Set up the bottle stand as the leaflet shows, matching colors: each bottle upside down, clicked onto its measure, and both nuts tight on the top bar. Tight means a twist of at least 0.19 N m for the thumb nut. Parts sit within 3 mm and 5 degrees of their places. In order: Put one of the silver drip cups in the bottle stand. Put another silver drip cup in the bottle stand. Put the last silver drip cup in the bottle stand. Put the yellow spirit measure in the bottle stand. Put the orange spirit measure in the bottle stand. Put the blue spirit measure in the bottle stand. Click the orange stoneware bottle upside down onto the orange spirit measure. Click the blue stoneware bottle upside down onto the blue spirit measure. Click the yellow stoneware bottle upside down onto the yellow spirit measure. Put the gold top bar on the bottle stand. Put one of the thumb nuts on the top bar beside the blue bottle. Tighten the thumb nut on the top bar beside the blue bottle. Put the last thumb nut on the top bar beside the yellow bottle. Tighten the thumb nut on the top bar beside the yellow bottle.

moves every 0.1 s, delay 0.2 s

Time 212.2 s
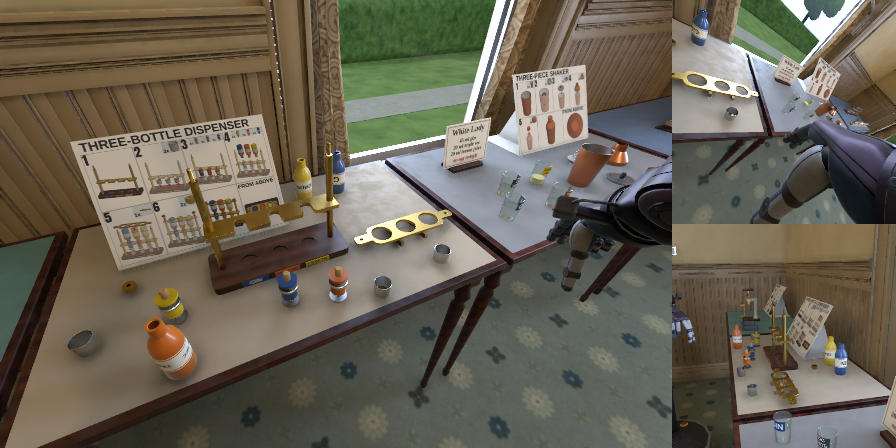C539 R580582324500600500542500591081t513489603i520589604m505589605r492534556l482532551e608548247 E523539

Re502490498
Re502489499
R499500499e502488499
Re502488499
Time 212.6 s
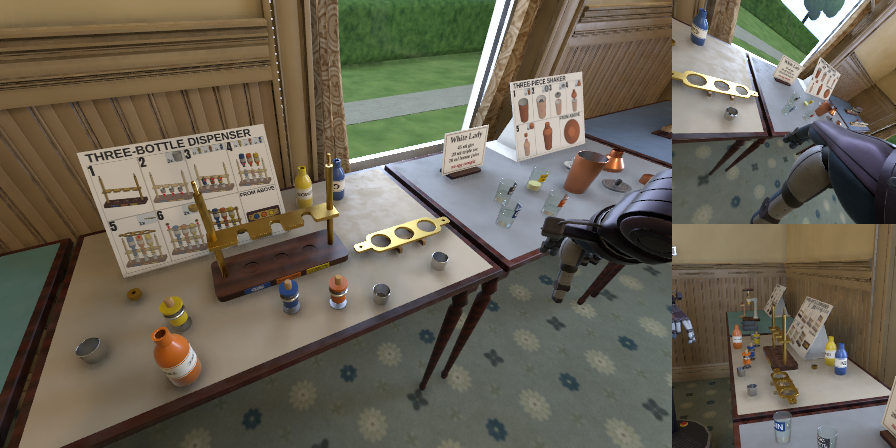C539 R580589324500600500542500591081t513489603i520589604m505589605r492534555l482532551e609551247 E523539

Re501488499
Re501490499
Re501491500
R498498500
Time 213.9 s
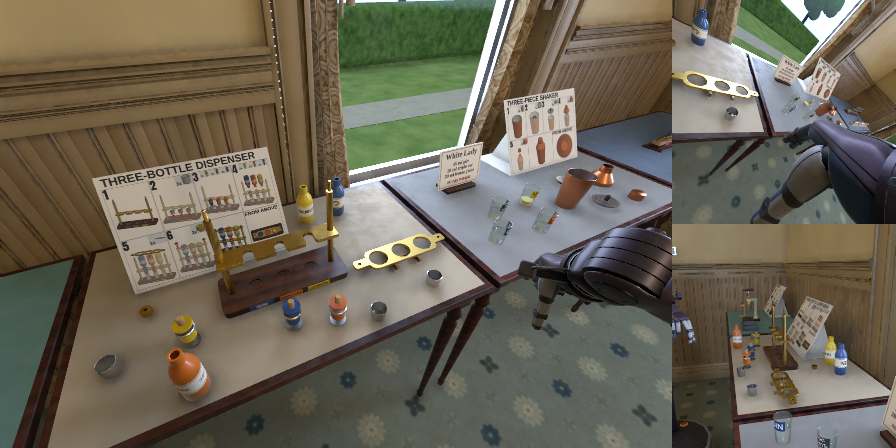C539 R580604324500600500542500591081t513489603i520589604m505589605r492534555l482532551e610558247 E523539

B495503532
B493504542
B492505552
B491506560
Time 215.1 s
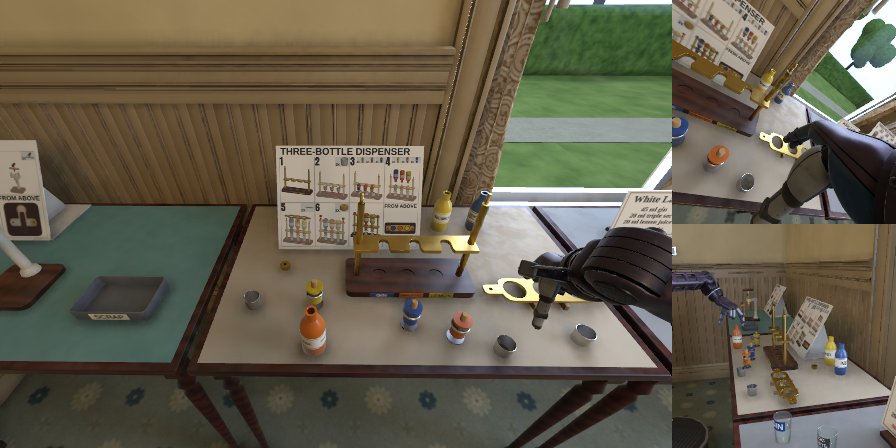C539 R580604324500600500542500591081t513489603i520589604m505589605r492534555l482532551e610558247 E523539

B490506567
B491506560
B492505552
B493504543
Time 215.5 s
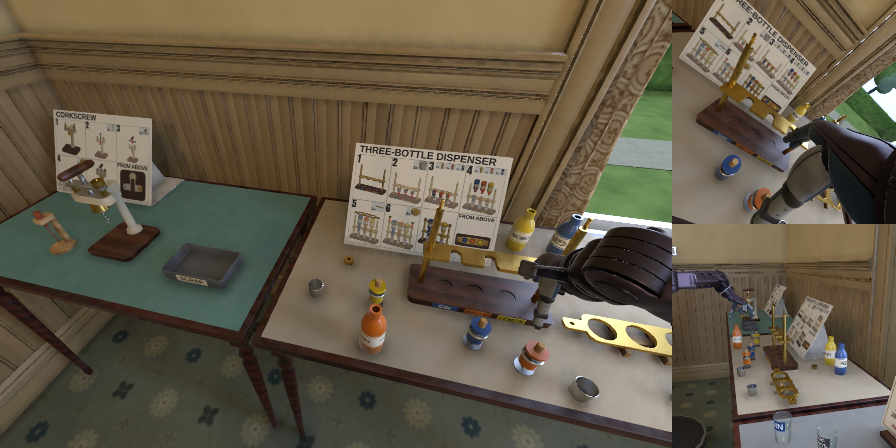C539 R580604324500600500542500591081t513489603i520589604m505589605r492534555l482532551e610558247 E523539

B495503532
B497502520
B499501510
hold
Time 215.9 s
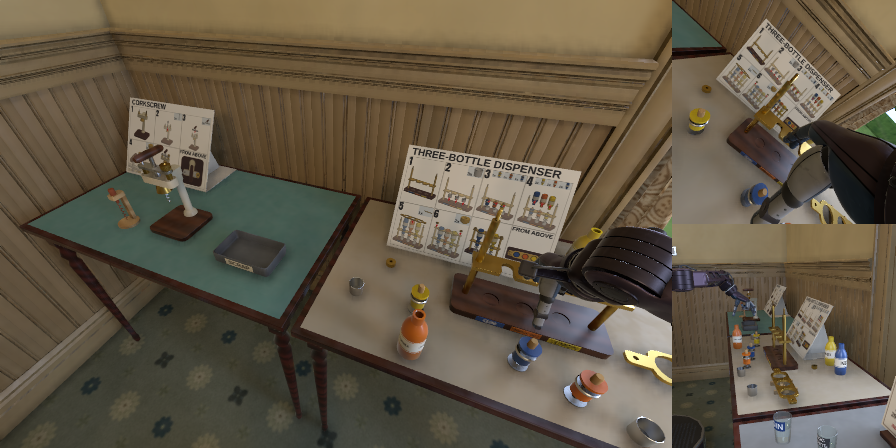C539 R580604324500600500542500591081t513489603i520589604m505589605r492534555l482532551e610558247 E523539

hold
hold
hold
hold
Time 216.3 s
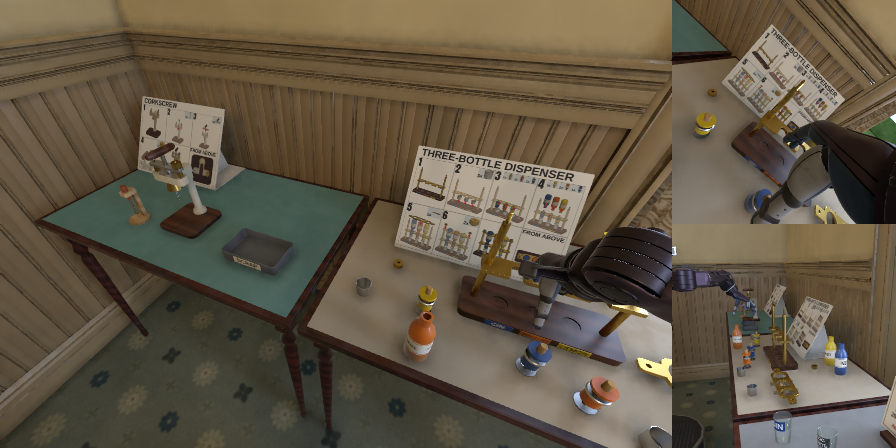C539 R580604324500600500542500591081t513489603i520589604m505589605r492534555l482532551e609558247 E523539

E487501
E460503
E425506
E395509
E377510
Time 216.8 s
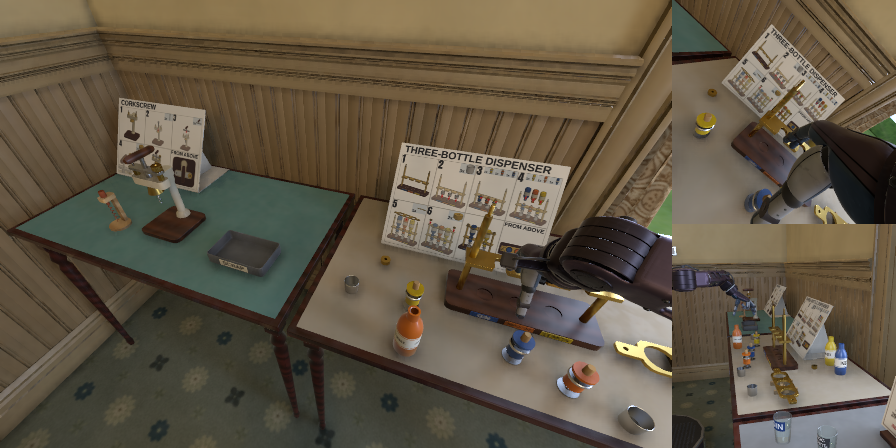C540 R571604331500600500534500594081t513489603i520589604m505589605r492534555l482532551e608558257 E518540

E375510
E390509
E421507
hold
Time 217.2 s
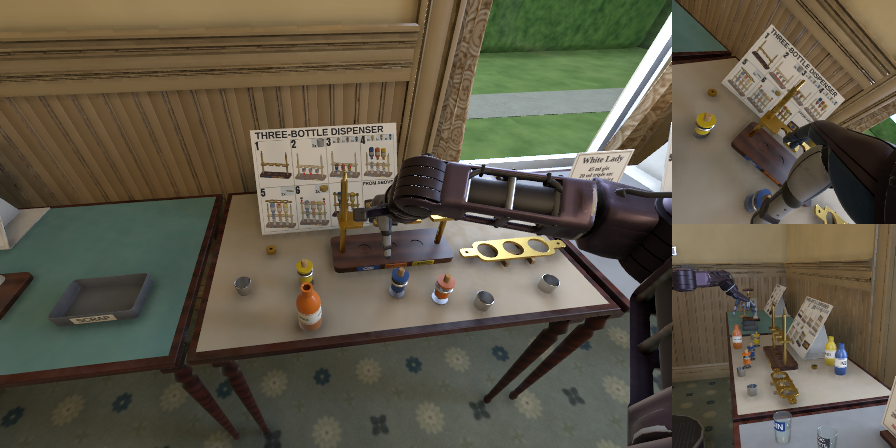C542 R513603353500600500484500599081t513489603i520589604m505589605r492534555l482532551e581557306 E489542

hold
hold
hold
hold
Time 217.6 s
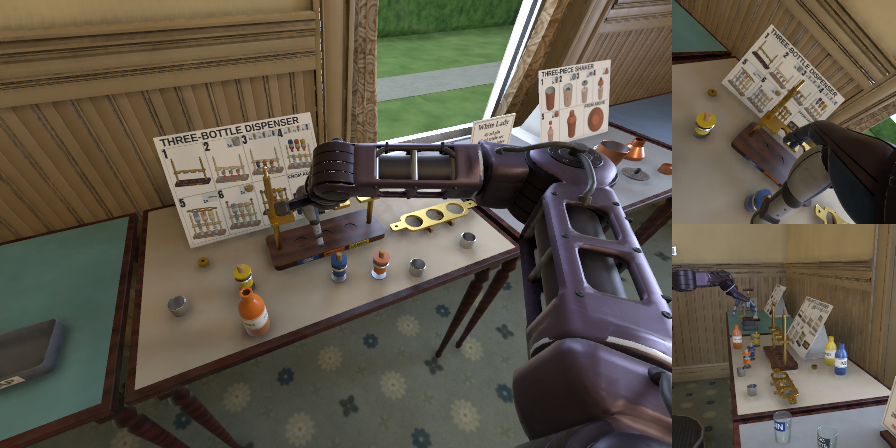C543 R487603354500600500464500593081t513489603i520589604m505589605r492534555l482532551e563557322 E477543

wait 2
R513504504500502505500t500510501i500487501m500489500
R528509511501505511500t500512501i500485501m500488500
R543514516501508516500t500513501i500488500m500488500
R549517518501509517500t500506501i500499500m500498500
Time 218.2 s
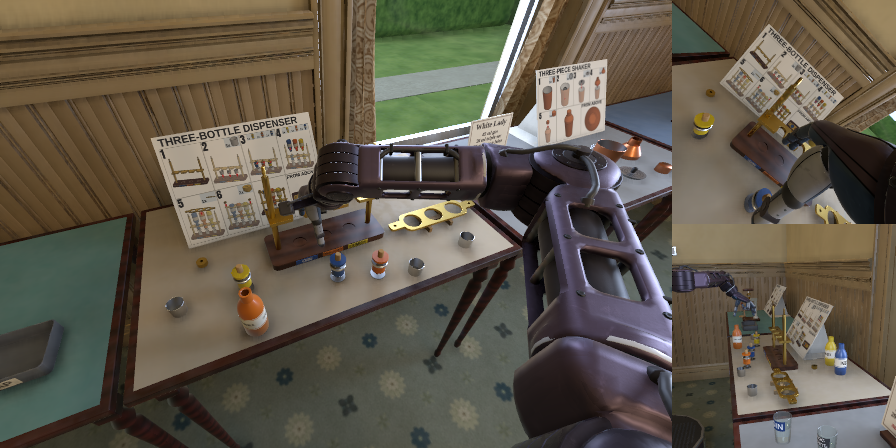C543 R490604355496600500465499594075t513495604i520581606m505583605r492534555l482532551e565557321 E477543

R550520519501510517500t501522499i499491500m500490499r500500498l501501498
R548521520501511516500t500508500i500495500m500496500r500500499l501501499
R548523521500512515500t501523496i499487499m500488498r500500498l500501498
R548524521500512514500t499490500i501504500m500502501r500500501l500500501
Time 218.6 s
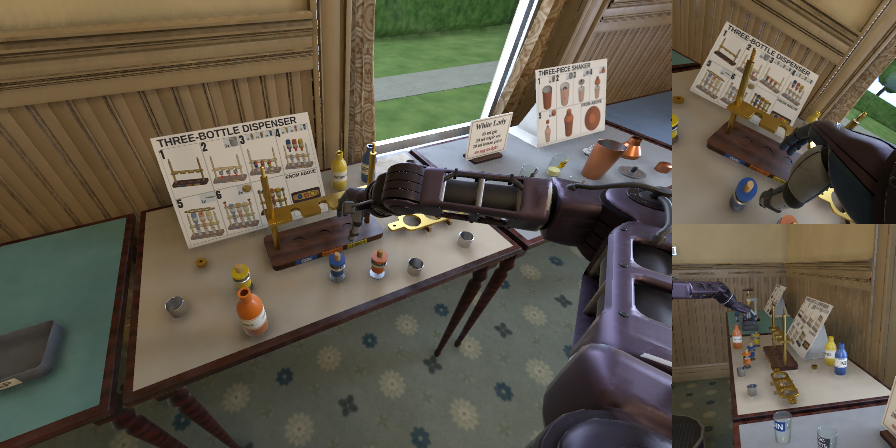C543 R508611363473596503479491597047t513512605i519571606m505573605r492534555l482533549e583564310 E477543

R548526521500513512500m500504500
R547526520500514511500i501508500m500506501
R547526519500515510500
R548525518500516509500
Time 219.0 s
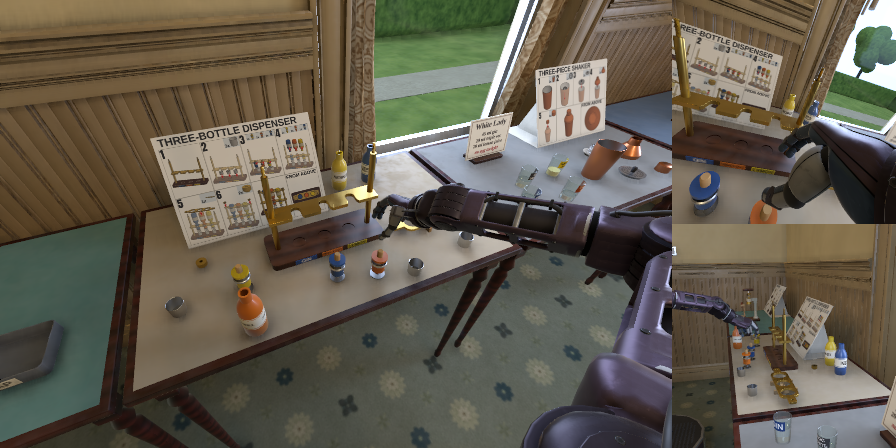C543 R526621372456590508498489599051t512508605i520572606m505573605r492534555l482533550e592567300 E477543

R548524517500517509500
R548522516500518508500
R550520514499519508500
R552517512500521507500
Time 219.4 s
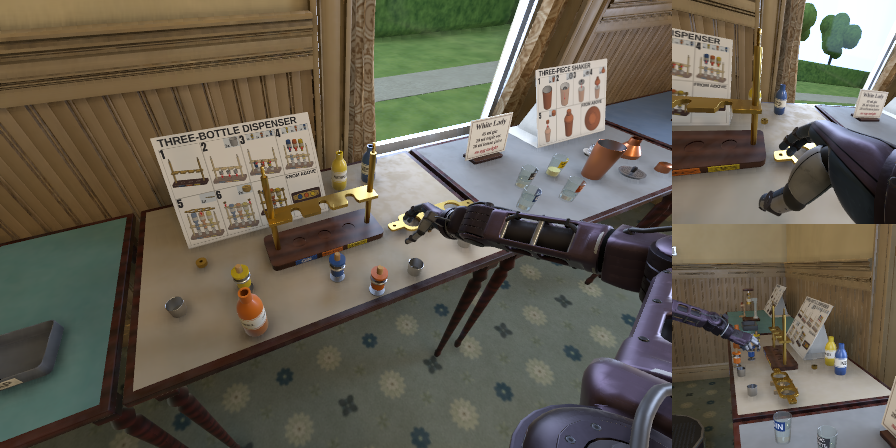C543 R545631379448583519521491597056t512505605i520573605m505574605r492534555l482533550e595569297 E477543

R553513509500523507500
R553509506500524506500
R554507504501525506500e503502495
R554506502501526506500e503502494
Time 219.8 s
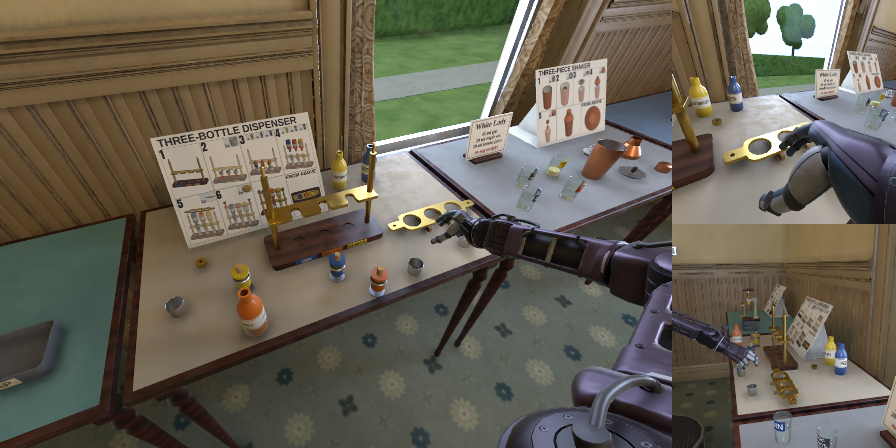C543 R566638384447578534549496587056t512505605i520574605m505574605r492534555l482533550e596573294 E477543

R552507500501526506500e502504496
R547511499501525506500e499507499
R530516500501517504500e495513503
R512519501500508501500e493518504
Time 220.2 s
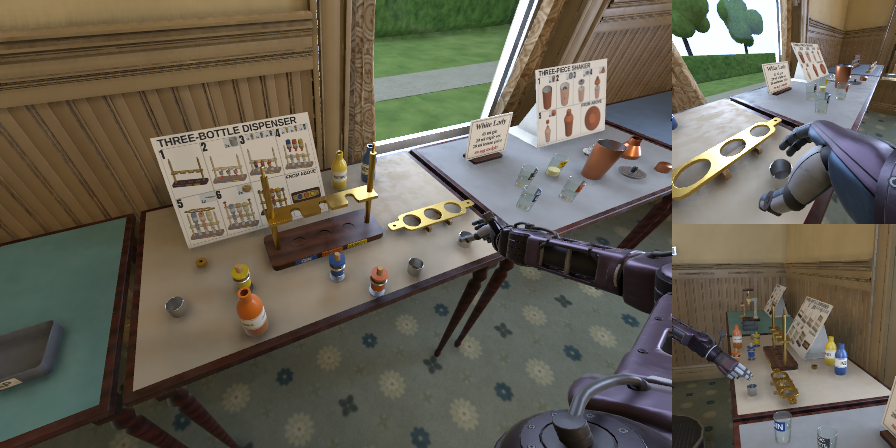C543 R588641386456573552576501565056t512505605i520574605m505574605r492534555l482533550e597574292 E477543

R501514501500503500500
R499506501
hold
R499499499
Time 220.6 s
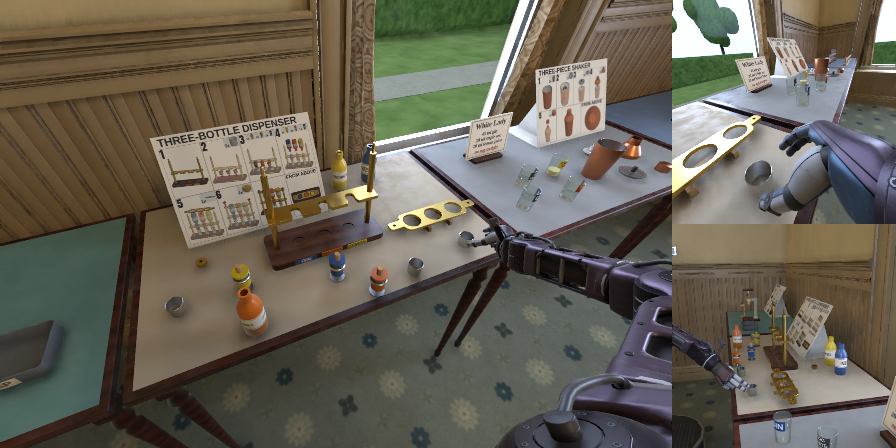C543 R594647386460572557583502556056t512505605i520574605m505574605r492534555l482533550e596579292 E477543

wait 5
R498498499
hold
hold
hold
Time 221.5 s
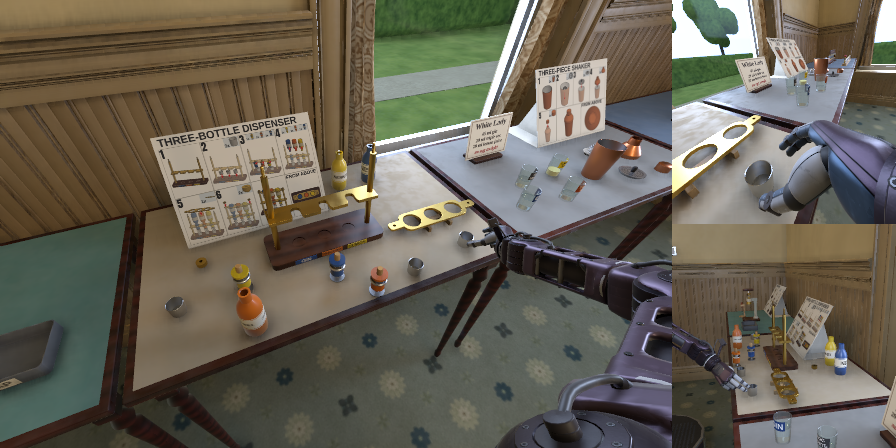C543 R593647386460572557583502555056t512505605i520574605m505574605r492534555l482533550e596579292 E477543

R496509506
R492517513
R489521516
R489517513
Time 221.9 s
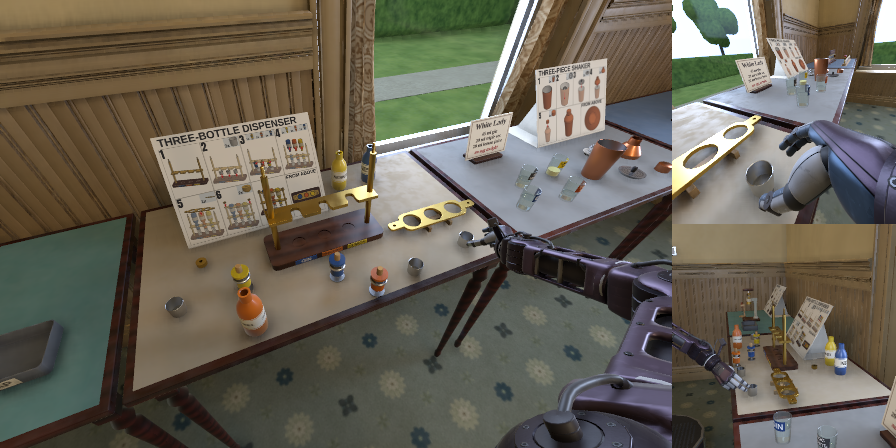C543 R593648387460572557583502555056t512505605i520574605m505574605r492534555l482533550e595580293 E477543

R493510507
hold
hold
hold
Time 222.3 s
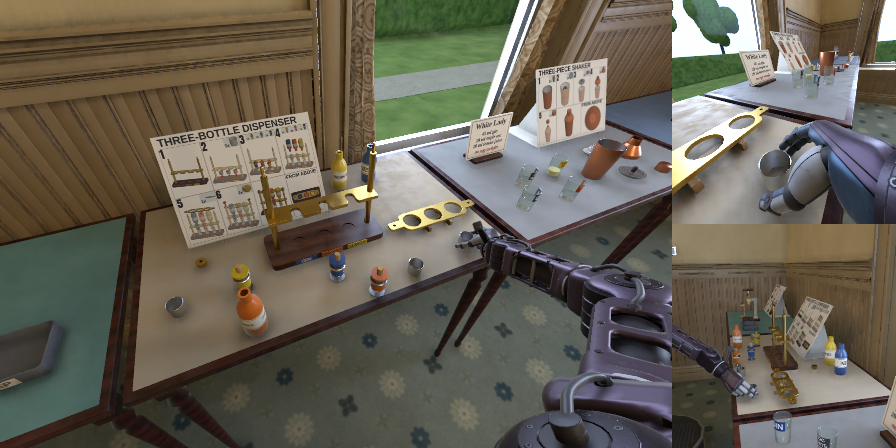C543 R590655392460572557583502556056t512505605i520574605m505574605r492534555l482533550e588588298 E477543

hold
Rt500503500i500495500m500495500
hold
Ri500495500m500495500
Rt500503500i500495500m500495500
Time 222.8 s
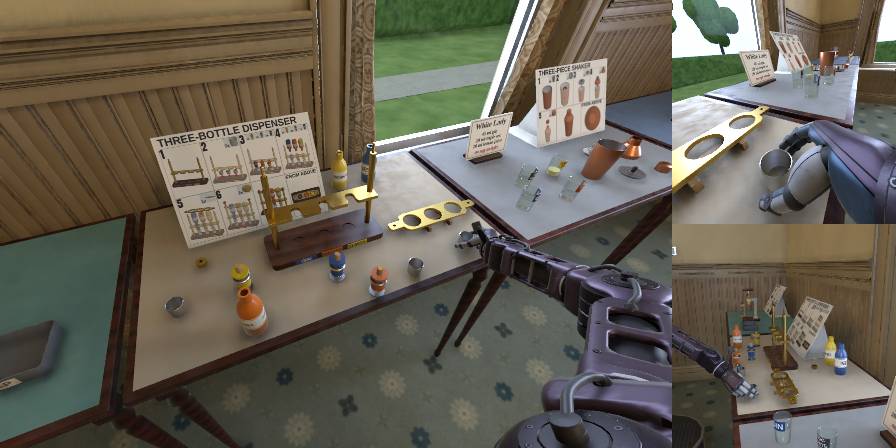C543 R590655393460572557583502555055t512505605i520572605m505573605r492534555l482533550e588588298 E477543

Rt500503500i500495500m500495500
Rt500503500i500495500m500495500
Rt500504500i500495500m500494500
Ri500495500m500495500
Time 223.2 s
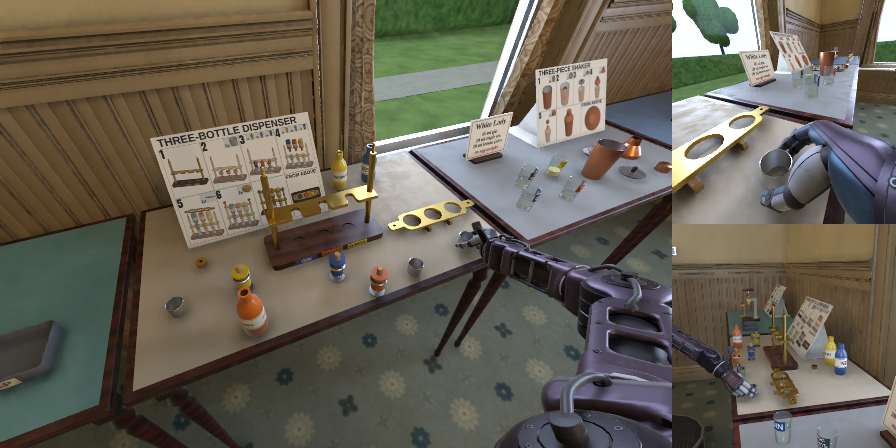C543 R590655392460572557583502555044t512509605i520566605m505566606r492534555l482533550e588588298 E477543

Rt500504500i500495500m500494500
Rt500505500i500495500m500494500
Rt500506500i500495500m500494500
Rt500502500i500499500m500499500
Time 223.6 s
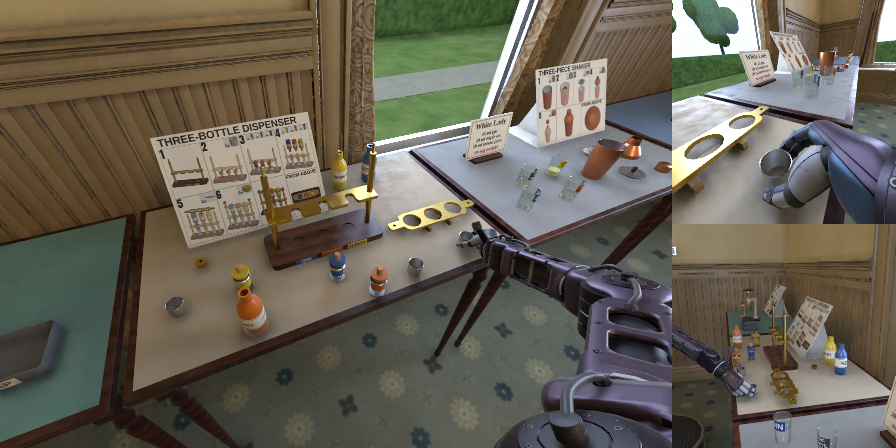C543 R590655392460572557583502555034t512513605i520560605m505559606r492534555l482533550e588588298 E477543

Rt501507498i499498499m500498498r500500499l500500499
Rt501508498m500497498r500500497l500500498
Rt501509498i499495499m500495498
Rt500508499m500495499l501500498
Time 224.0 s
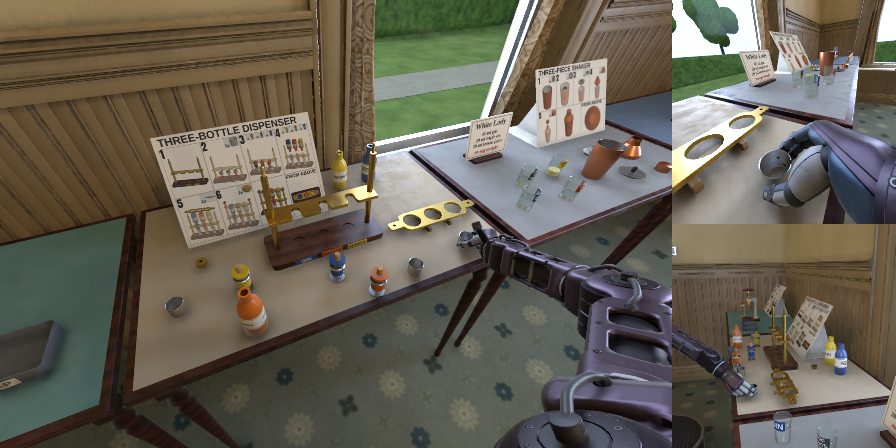C543 R590655393460572557583502555031t512514605i520558606m505557606r492534555l482533550e588588298 E477543

Rr500500498l501500498
hold
hold
R499493499i500496499r500501498l500501499
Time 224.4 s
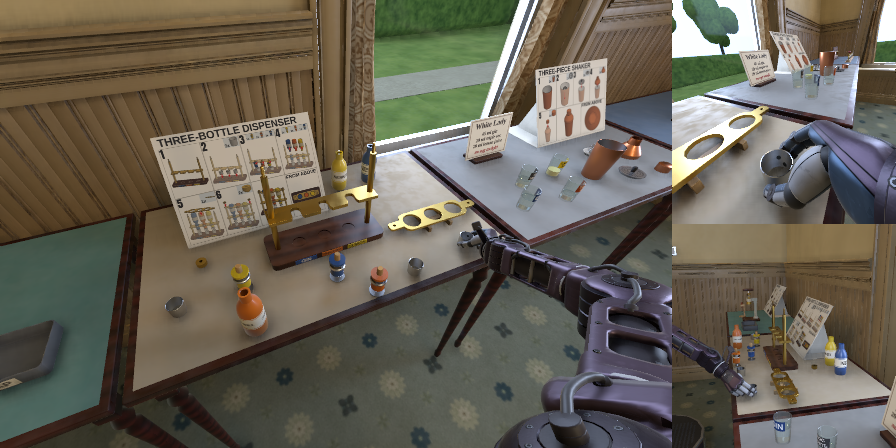C543 R590655392460572557583502555030t512514604i520557605m505557605r492534552l483533547e588588298 E477543

R499486499499500500500
R500483499
R500485499
R500490500
